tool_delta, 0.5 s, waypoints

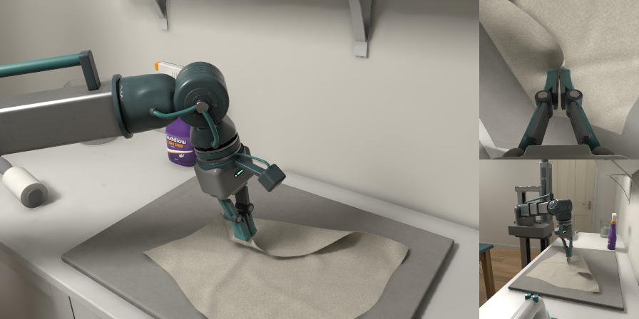R -3 411 586, 22 97 6, -64 19 -74, 1. Camera 473, -1 45 89, 100 3 0

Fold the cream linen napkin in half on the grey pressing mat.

R443574488511511543499
